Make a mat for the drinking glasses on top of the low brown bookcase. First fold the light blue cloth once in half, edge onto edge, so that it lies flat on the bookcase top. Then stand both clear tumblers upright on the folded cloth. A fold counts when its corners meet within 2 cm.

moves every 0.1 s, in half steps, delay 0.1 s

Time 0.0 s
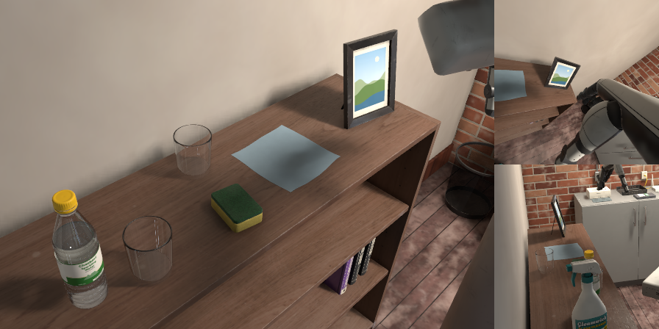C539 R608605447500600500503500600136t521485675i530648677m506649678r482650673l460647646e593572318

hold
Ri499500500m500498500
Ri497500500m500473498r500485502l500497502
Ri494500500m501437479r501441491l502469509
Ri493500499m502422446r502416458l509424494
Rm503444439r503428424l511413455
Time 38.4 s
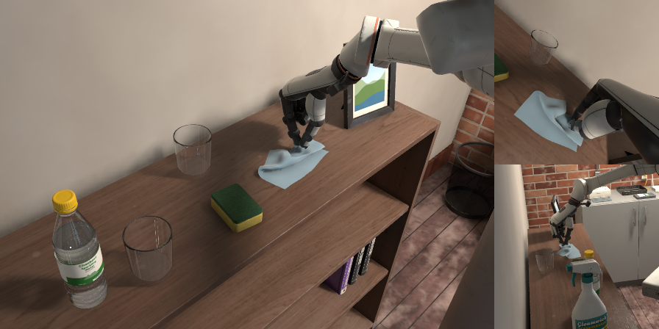C539 R538661479504600497422505563000t521558676i523574678m509562601r486557590l470556581e593569369

R500504497503498503500t501503499i501498499r500500496l500500497
R502506499m500501497r499501497l500501497
R502506499r499502498l500500499
R502506499t500503499
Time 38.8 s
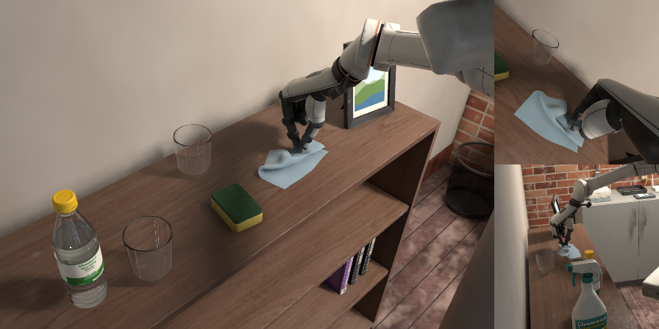C539 R538662479503600498422504562000t521558676i524576678m509562596r486557586l470557577e593569369

R502504499m500500501r500501500
R502504499t501508497i501491497r500500501l501500501
R502506499t501515495i502485495m500500499r500501499l501501499
R503506497t501516494i502484494m500500496r500501497l500501497
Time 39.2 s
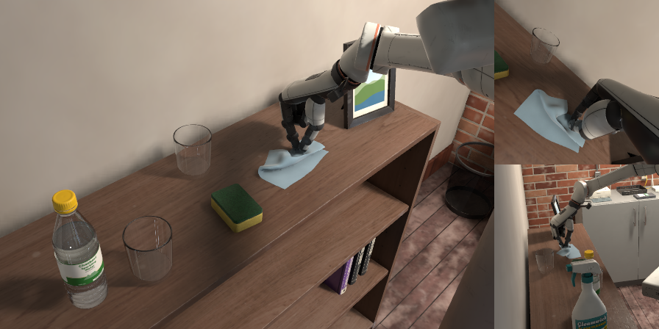C539 R538663479503600498422504562000t521558676i524575678m509563596r486559585l469557577e593569369

R503506497r500501496l500501497
R502504499t502516495i503484494m500500496r500501496l500501497
R502506499m500501497l500501498
Rm500501497r499502498
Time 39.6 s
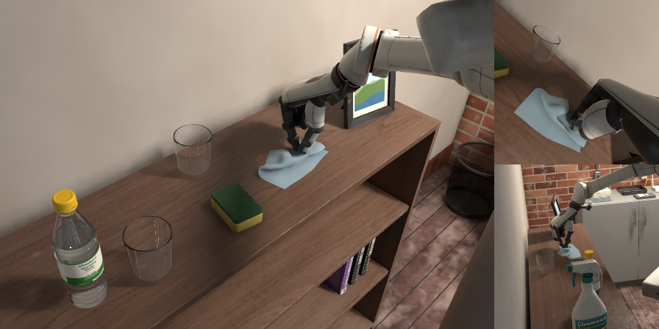C539 R538665479503600498422504562000t521559676i524574678m509563592r486560582l469558574e593569369

R502498499r499501498
R500498497
Rl501500499
hold
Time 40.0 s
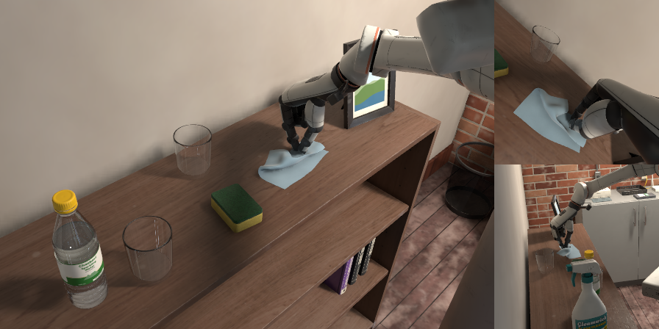C539 R538665479503600498422504562000t521559676i524574678m509564589r485561579l469559572e593569369

hold
hold
R503500497
R503502497
R503506497
hold
R503508497
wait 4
R503510497500500500500
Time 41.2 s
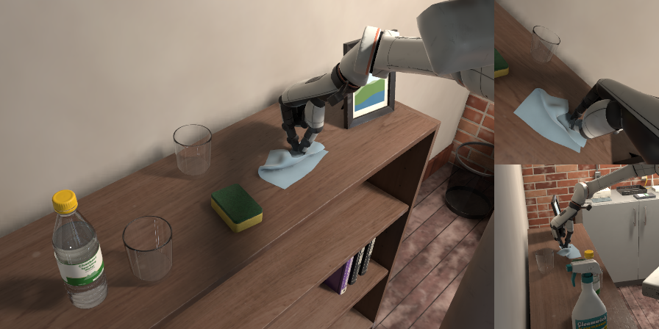C539 R538665479502600498422503562000t521559676i525574678m509564589r485561579l469559572e593569369

R505510496501500502500
R505508496
Ri502485494
R505508496t501510496i501490496m500499504r500499502l501499502
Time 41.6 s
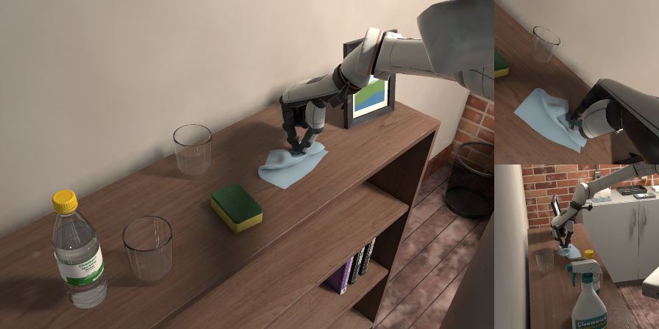C539 R538665479501600499422501562000t521559676i525574678m509564589r485561579l469559572e593569369

R506508495t500502499i499499499m500497510r500498506l501498505
R508508493t500493500i498507500m500499510r500497512l501497511
R509508495t500495500i499504500m500500507l501498506
R509508495t501491500i499509500m500500503r500499506l500499503
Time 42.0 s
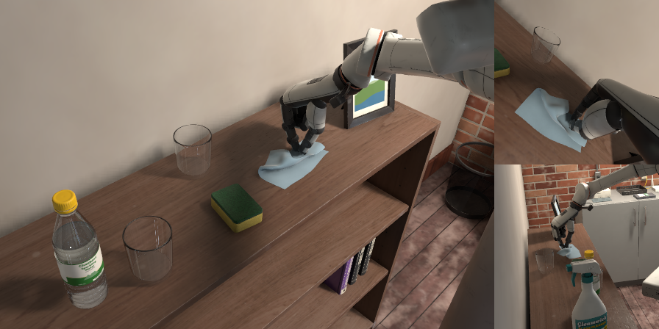C539 R538665479501600499422501562000t521558676i523577678m509561598r486558586l469557577e593569368

R510508496t500496500i499506500m500500503r500500503l500500503
R512508495t500493500i498511500m499500503r500500503l500500502
Rt500494501m499500503l501500503
R509506495500500500500t500490501i498512501m500500503
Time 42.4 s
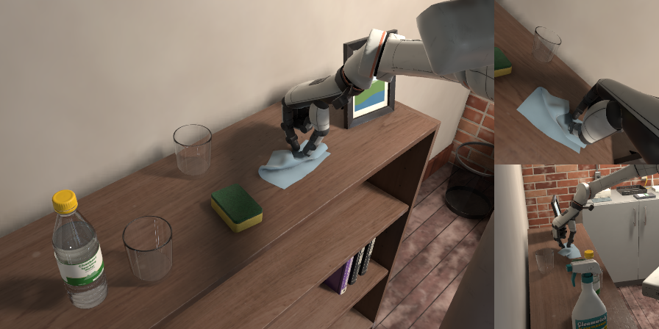C539 R539665478501600499421501562000t521552676i523582677m509562603r486557593l469556583e594568367

R509506495t500490501i498512501
Rt500489502i498511502m500500501
Rt500497501i499507501
Rt501508499i501495500m500500498r500500498l500500499
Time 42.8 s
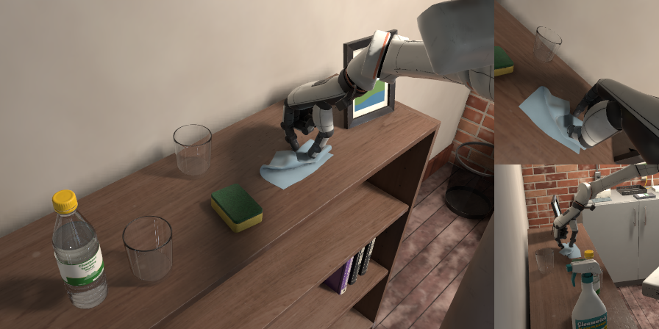C539 R540665477501600499421501562012t521544676i521591677m509562606r486557594l470556584e594568366

Rt501515496i502488497m500499495r500500496l501500496
Rt501518495i502484496r500500496
Rt501511497m500500495r500500496l501501496
Rt500503500i500497500m500500495r500500496l501501496
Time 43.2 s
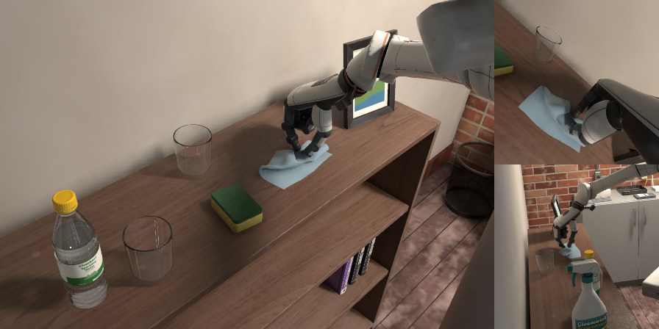C539 R540665477501600499421501562000t522557673i523582675m509561601r486557591l470556581e594568367

Rt500500501i500499500r500501496
Rt500499501i500500501m500500496r500501496l500501497
Rt500498501i500502501m500500496r500501496l500501497
Rt499495502i499504502m500500496r500501496l500501497
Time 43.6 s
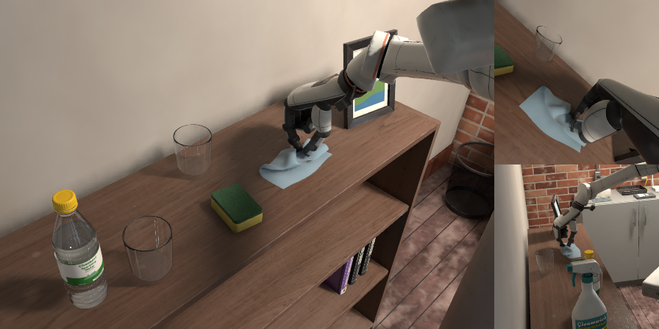C539 R540665477501600499422501562000t522558674i523580675m509562596r486557586l470557577e594568367

R502504499497500497500i499505502m500501497r500502498l500501499
R500502500496500495500t500495502m500501501r500501500l500500501
R498504501495500494500t500496501m500500504r500500503l501499503
R500504500495500494500t500489501i499508502m499499513r500498511l501497510
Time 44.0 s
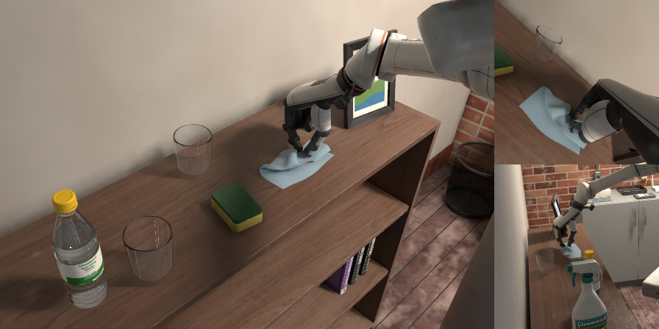C539 R540665477502600498422503562000t522555675i523581676m509563593r486559583l469558575e594568367

R500504500496502493500t499487501i498510502
R502500499501500502500t500492501i498512503
Rt500498501i498513503
Rt500501500i498511502
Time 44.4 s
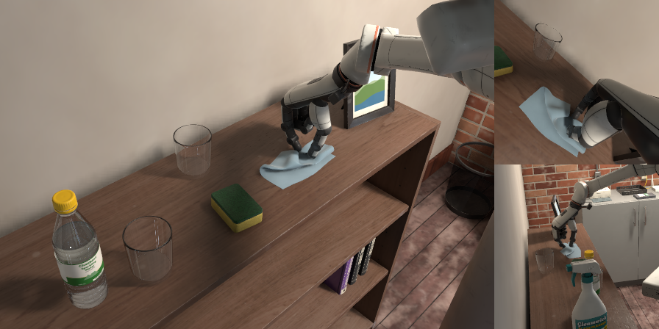C539 R540665477504600496422505562010t521543677i522586677m509562606r486557594l470555585e593569368

Ri498509502
Ri498509502
hold
R502498499
R502488499
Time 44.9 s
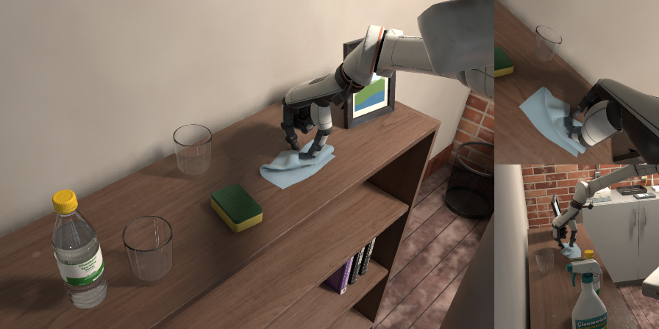C539 R540664477504600497421505562011t521544677i521591679m509562606r486557594l470555585e593569368

R500474500
R500462500i500497499
R496458498501504502500i501494499
R483458496503508503500
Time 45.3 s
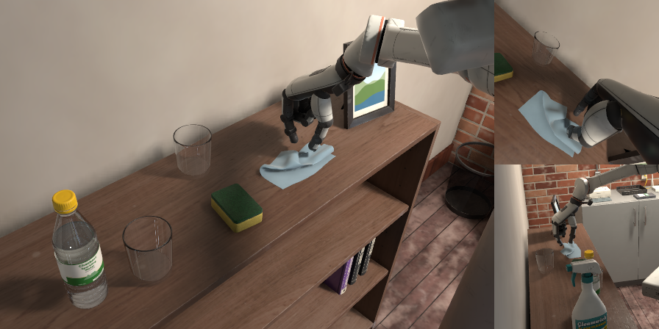C539 R540659478504600497422505562012t521544676i521593679m509562606r486557594l470555585e594568367

R475464495503512503500i500497499
R476474497503512503500
R483484499503508503500
R490492498i501500500
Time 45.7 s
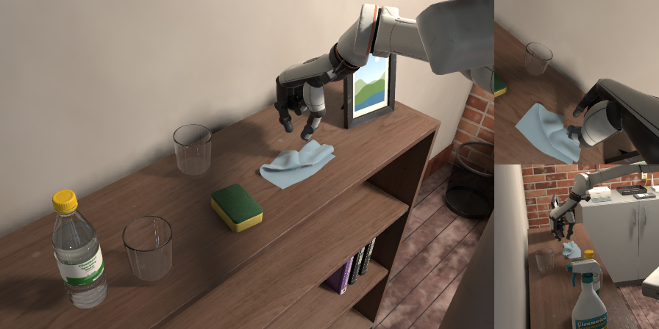C539 R534652477501600498428502569010t521544677i522588678m509562606r486557594l470555585e594568363

hold
hold
R504498499
hold
R502498499499504498500t500497500i499504500
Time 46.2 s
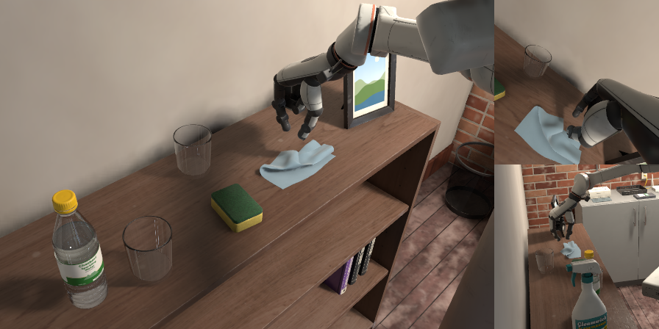C539 R534652477501600499428502569010t521544677i523588678m509562606r486557594l470555585e594568363

R502498499495514497500
R500500500492524497500i499503500
R500500503490528498500
R500500503489532496500
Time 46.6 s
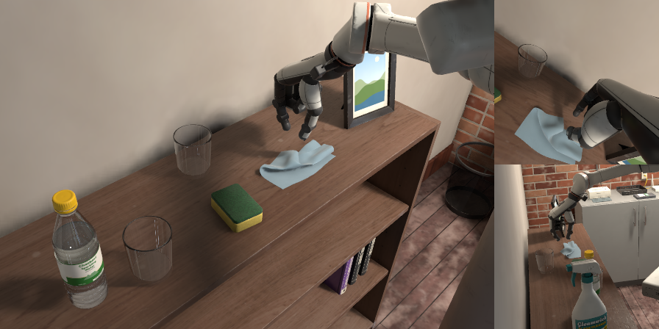C539 R534652477502600495435505576014t521541677i522591678m509562606r486557594l470555585e593568364

R501500502488534495500
R500498500488534495500
R500498500488532495500m499500500
R501500502488532495500
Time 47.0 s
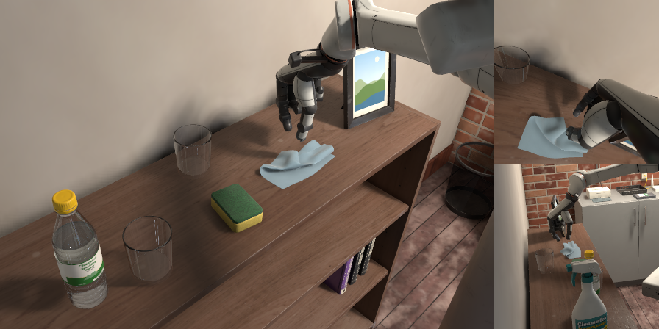C539 R533652477502599484456515589014t521541677i522591678m509562606r486557594l470555585e591568366

R501500502488534495500i500501500
R500500500488532495500
R500500500488532495500
R501500502488532495500i500501500
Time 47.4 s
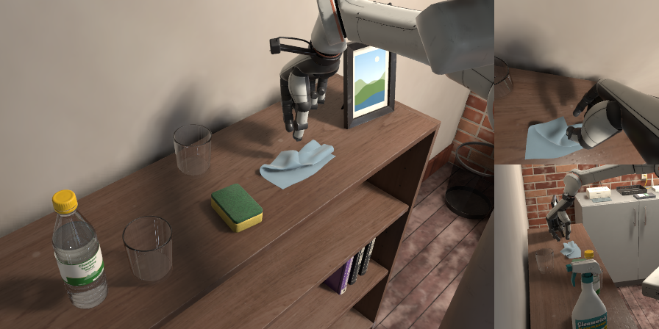C539 R533652478499596474484526595014t521541676i523591678m508562606r486557594l470555585e588570371

R503500500488532495500m499500499
R503500500488532495500i501501500
R503500500488534495500
R503504500487532498500m498499500
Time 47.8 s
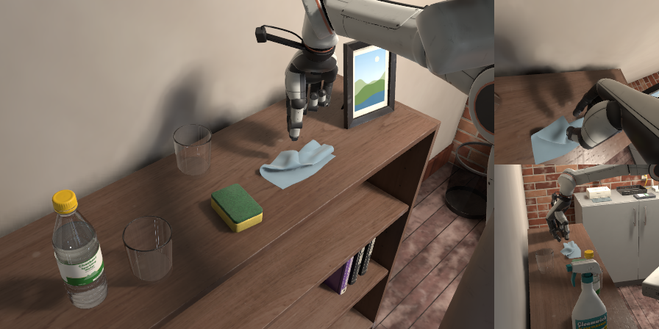C539 R533652478494594466510535593015t521541676i524591678m507562606r486557594l470555585e585572377

R504508499486532499500i501501500m499499500
R506514498487532501500
R506520498489532502500m499500500
R509522498489532502500
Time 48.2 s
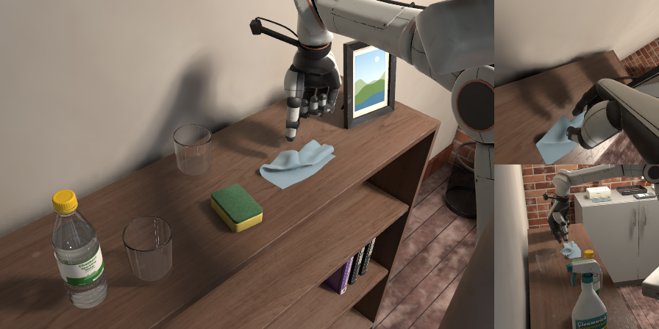C539 R533655477484590460532543584014t521541676i525592678m506562606r486557594l470555585e583574381

R509520498490526504500
R506514498493518504500
R505506496496510501500
Ri501500500m499500500
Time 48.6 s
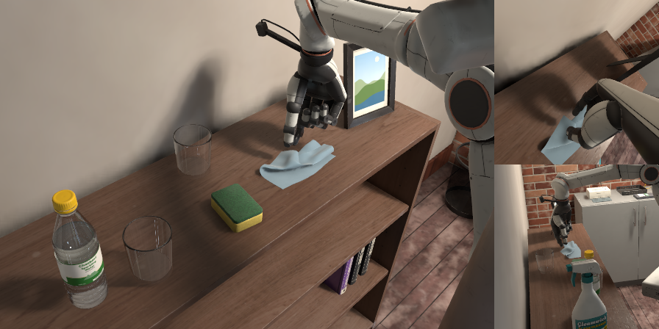C539 R533659477474587457546550574015t521541676i525592678m506562606r486557594l470555585e582575384

hold
Rm498500500
R502500496
R502502493501498502500
R505504490i500501500
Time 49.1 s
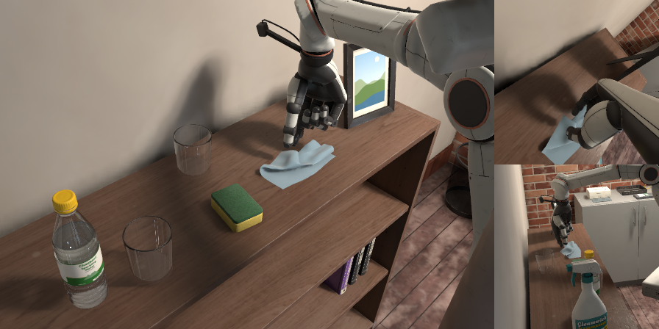C539 R534659477474587457546550574014t521541676i527591678m504562606r486557594l470555585e582575383

R505504490500500503500m498500500
R505506493i501501500
R503506497500500500500
R502502499i501501500m498500499
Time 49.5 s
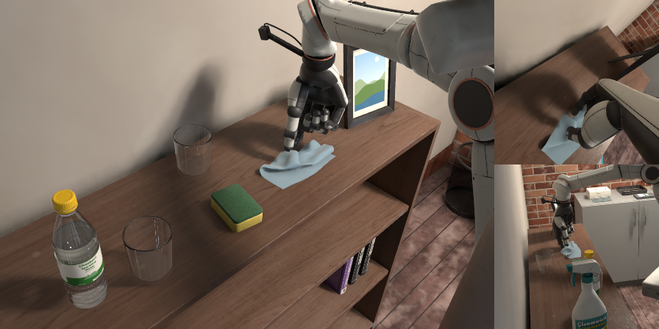C539 R534661476473586457545550574014t521541676i529591678m503562606r486557594l470555585e583575383

R502502499
R503502497
R503502497
R503502497m499500500
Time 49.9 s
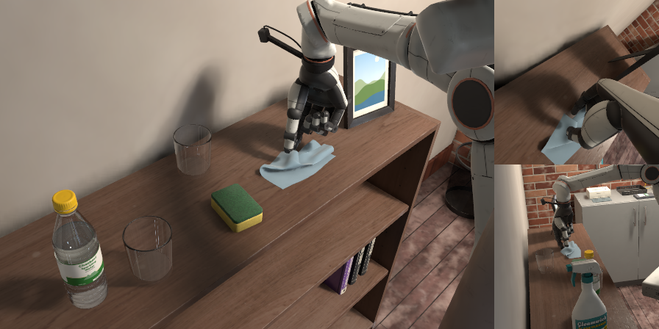C539 R534662476474587457545550574015t521541676i530592678m502562605r486557594l470555585e583575383

R502504499
hold
R502502496
R502504496i498501500
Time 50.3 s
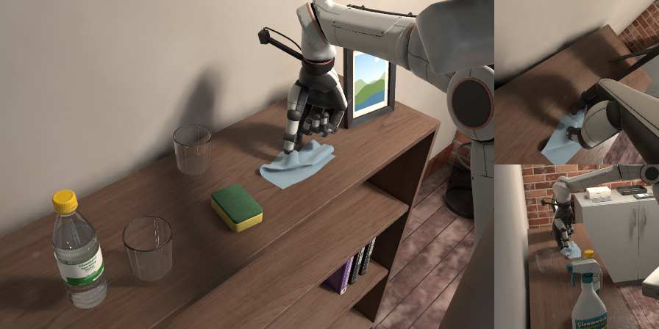C539 R534663476474587457545550574014t521541676i530591678m502562605r486557594l470555585e583575383

R502498499i497501501
Ri496502501
R503498497i495502501r499500500
Ri495502500
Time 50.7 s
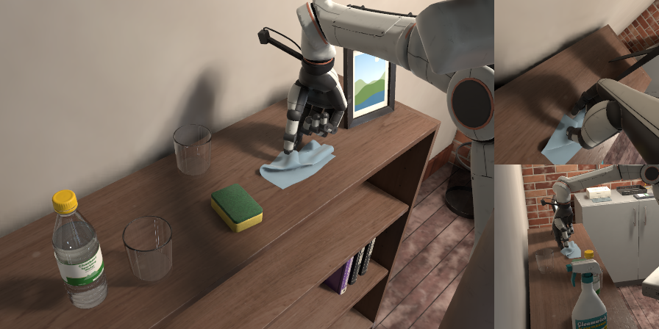C539 R534662476474587457545550574014t521541676i528591678m502561605r486557594l470555585e583575383

Ri494501500
Ri494501500
R502500496i494501500
R501498492i493502500r501500500
R499496487
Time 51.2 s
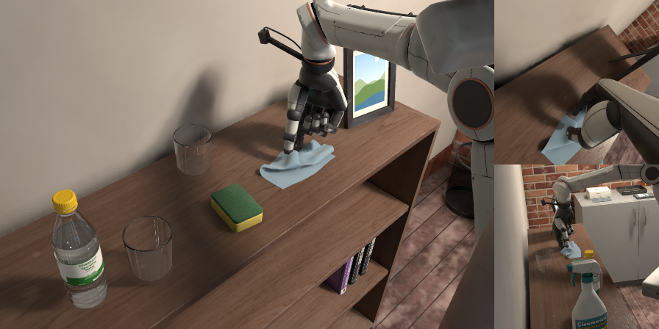C539 R534662475474587458545550574014t521541676i526592678m502560604r485557594l470555585e583575382

R498496486i493501500
R495498486
R494498487m498501501
R494498487
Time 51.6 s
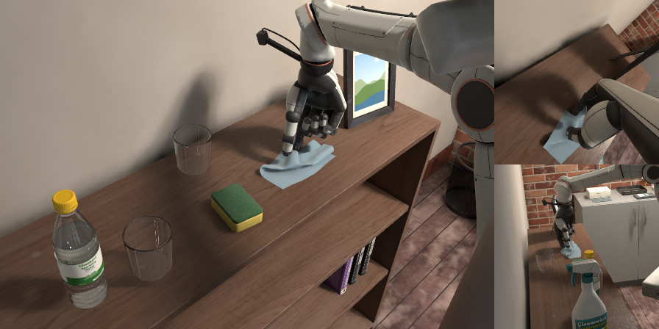C539 R532662473474587458545550574014t521541676i525593679m503560603r486557594l470555585e583574381

R494500487i492500499m500501502
R494498487m501501502
R494498487i491500499m502501502
R494500490i492499499m501502501
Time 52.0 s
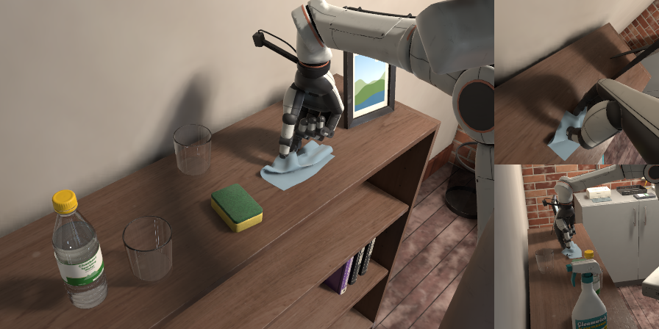C539 R531662471474587458545550574014t521541676i522594678m505558602r486557594l470555585e583573379

R496500493m501502502
Ri492497499m501502502
hold
Ri492496499m501502502
Ri492495499
R504502499499504498500m501502502
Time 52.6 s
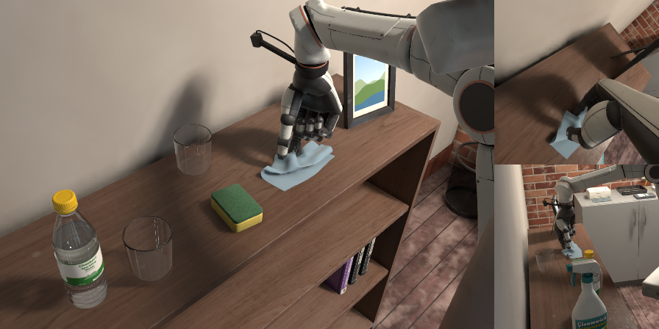C539 R530662470474587458545550574014t521541676i521594679m508559602r486557594l470555585e583573379

R507500499503506497500i492495498
R503500497512508492500i492497498m500501502
R500500494519512486500m500501502
R496500493522514483500m500501502
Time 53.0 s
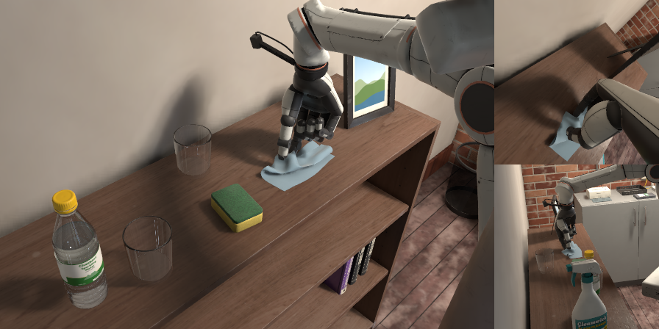C539 R531662470476590464551543574013t521541676i521590679m508560603r486557594l470555585e583572376

R496500493524514482500i491499498m500502502
R495502491525514480500
R492504491525512480500i497501499
R493502492523510480500i499500499
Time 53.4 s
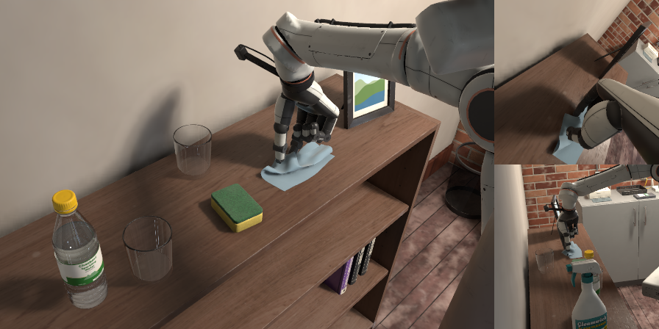C539 R530663470485597481563525574014t521541676i521592679m509562605r486557594l470555585e582571372

R495502494518510484500
R497502497512508489500i500501500
R499502498508504491500i500501500
R500500497503502495500
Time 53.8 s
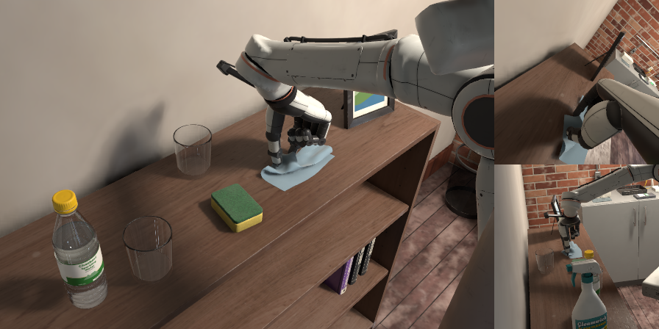C539 R529664470495600496570506571015t521541677i521591678m509562606r486557594l470555585e579571370

hold
hold
hold
R502500499502500499500
R500500497503498497500
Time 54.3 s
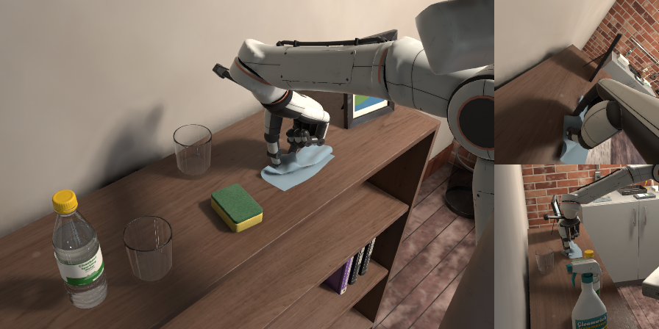C539 R529664470498600497571503571015t521541677i522592678m509562606r486557594l470555585e578572371

R499500496505498496500
R499498496506500495500
R500500497505500496500
R503500497503500497500
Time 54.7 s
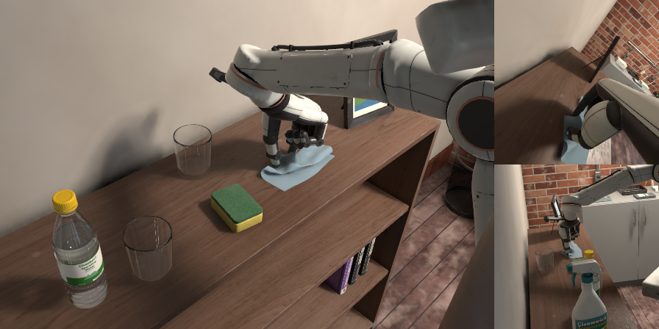C539 R529664470501600501570498571015t521541676i522592678m509562606r486557594l470555585e577572370

R503502497
hold
R502498499
hold
hold
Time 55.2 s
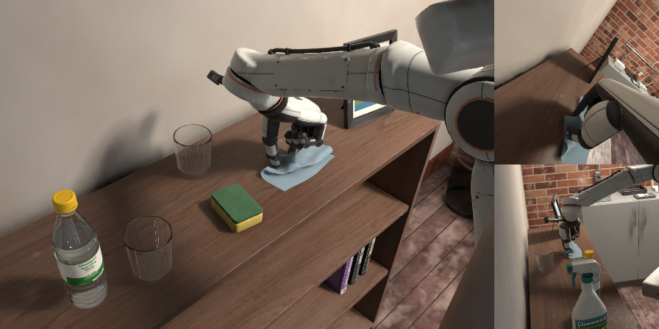C539 R529664470502600502570497571015t521541676i522592678m509562606r486557594l470555585e577572370

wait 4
R502500499
R500500497504500499500t500502500i500499500
R498500494508500493500t500503499i500497499m500500499l500500499
R494498490512500489500t501510498i501492498m500500496r500501496l500501497
R492498488515500487500t502515496i502486496m500499495r500500496l501500496
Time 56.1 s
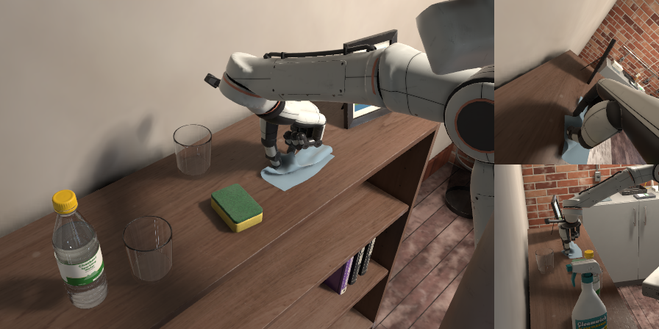C539 R528664469506600507570491571009t521545676i522588677m509562605r486557593l470556584e576572370

R492496488517500486500m500500495r500500496l501501496
R492498488514500485500t501509498i501492498m500500495r500500496l501501496
R494498490511500488500m500500496r500500496
R496500495i500497500m500500496r500501496l501501497
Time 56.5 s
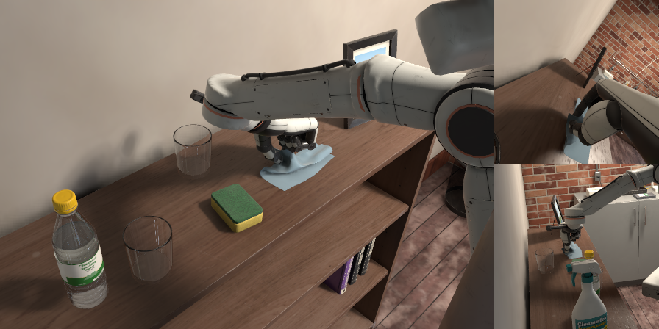C539 R527664467517597517568476569000t523557673i524578674m509562598r486557587l470557579e573573369

Rt500505499i501495499m500500496r500501496l500501497
Rm500500496r500501496l500501497
Rt500507498i501494498m500500496r499501496l500501497
Rm500500496r499501497l500501497
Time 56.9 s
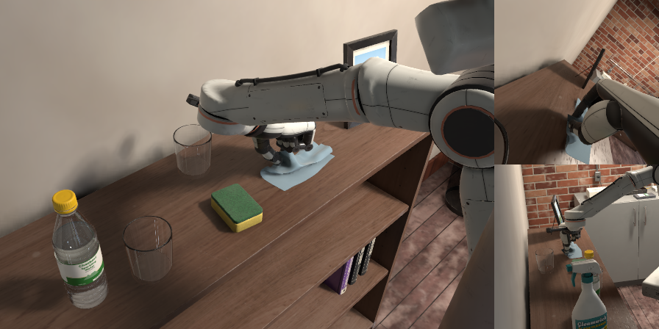C539 R526664467517597517568476569000t523557674i524577675m509562593r486558583l470558575e572573369

R502496499m500501496r499501497
R501492502495498504500r500502498l500501498
R497486505489492509500m500501498
R494480511483486514500m500501499r500502499
